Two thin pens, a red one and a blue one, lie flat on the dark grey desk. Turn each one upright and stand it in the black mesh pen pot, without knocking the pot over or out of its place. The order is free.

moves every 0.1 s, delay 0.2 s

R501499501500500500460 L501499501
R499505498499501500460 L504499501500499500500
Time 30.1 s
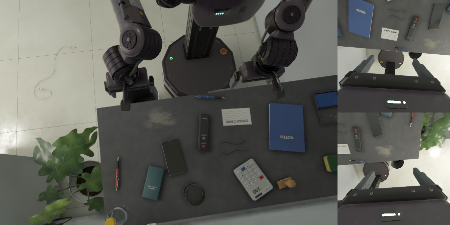C576 R471689313500600500401500485110e459622388 L565690322500600500401500485110e606612398

R497515493497501500460e495504499 L508499501500496500500
R493526487494502499500e485510501 L512498501499493500500
R491533482489504499500e472521502 L517496500499491500500
R490535480485504498460e465530506 L522496500499489500500
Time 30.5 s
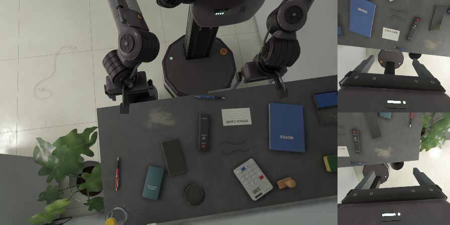C576 R469695309500600496401500487095e455624388 L568690322500600500402500479110e608612398

R490533480482504498460 L525496500499487500500
R491530481481504499468 L527495500499486500500
R492526482481504499500e467540510 L527495500499486500500
R492525483481503500500e469544511 L527495499499486499500
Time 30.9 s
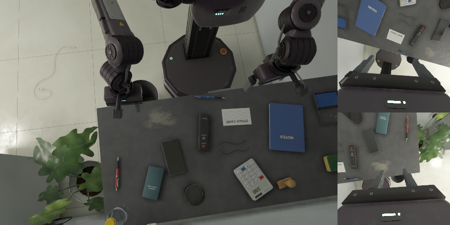C576 R464711300502596472400500493037e440638392 L578688321500600499408500461110e612611401

R492525483481503500500e475543512 L527495499499486499500e508501499
R491525483481503500500e481539512 L527496500499486499500e512502497
R492526481481503500500e487530511 L527496500499486499500e511502497
R491529479482503501500 L527495499499486499500e509502497
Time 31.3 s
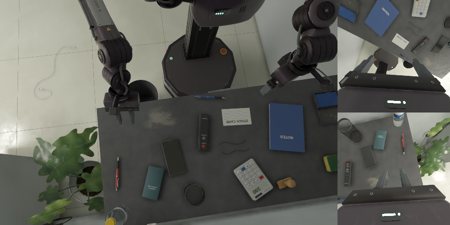C576 R460722292501584446400500498034e429656397 L589686320502600497418500442110e618611402

R488533476484503501500 L527495499499486499500e509503496
R486537472491503501500 L527496499499486499500e508503495
R485539470500501500500 L526496499500486499500e507502496
R484535473507501500500 L525496499500487499500e506502495
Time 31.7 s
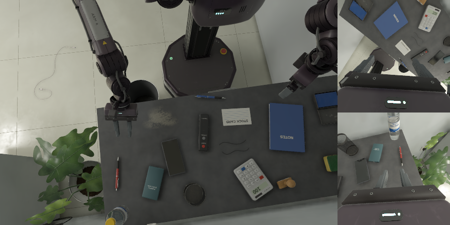C576 R456736280498571430400500502034e426667395 L601684320503600496433499426110e623612401

R486529479512501500500e510582467 L523496500500488499500e506503495
R490524483515500500500 L522496501499489499500e506504494
R494520482516499500500 L522496501499489499500e506504493
R494522483518500499500e533525445 L521497500500490499500e505504492
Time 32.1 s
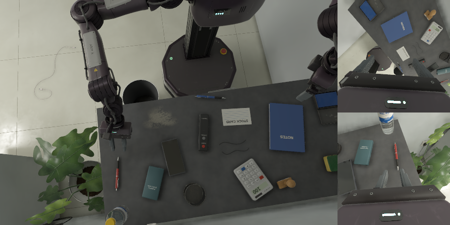C576 R449750269498582442400500503034e429698381 L611683319505600497448500415110e626613400

R494520483517500500500 L516498500500492499500e503503492
R493518483514500500500 L510498500500495499500e502503494
R493516486510500500500 L505498502500498500500
R493512490506501501500 L502499503500499500500
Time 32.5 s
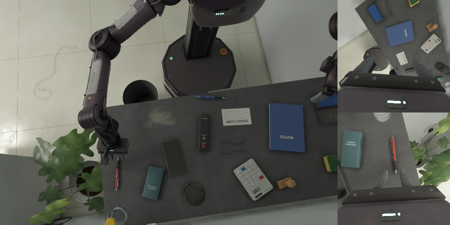C576 R446760261500593464400501502034e444704359 L618682318507600497459500409110e629614398

R496505496502501501500 L501499503
hold
hold
hold
